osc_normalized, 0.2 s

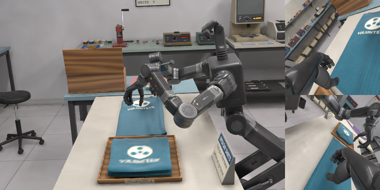R 419 -21 138, 0 0 -100, -10 99 0, 40, tips 15 19 124, 21 75 125, 4 75 125, -13 75 122, -28 77 109. L 528 241 163, 0 0 -100, -91 42 0, 40, tips 15 -19 124, 21 -74 125, 4 -75 125, -13 -75 121, -28 -77 109. Base. Camera 257 2055 783, 12 -95 -30, -99 -11 -4

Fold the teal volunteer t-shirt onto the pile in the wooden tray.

[-0.001, 0.005, -0.015, 0.000, 0.000, 0.000, 0.02, 0.000, -0.038, 0.000, 0.000, 0.035, 0.000, 0.000, 0.030, 0.000, 0.000, 0.037, 0.000, 0.006, 0.037, -0.001, 0.017, -0.034, -0.002, -0.002, 0.003, -0.042, 0.01, 0.000, 0.035, -0.003, -0.001, -0.038, -0.002, 0.000, -0.036, 0.001, 0.001, -0.036, 0.001, 0.002, -0.026, 0.002, 0.000, 0.000, 0.000]
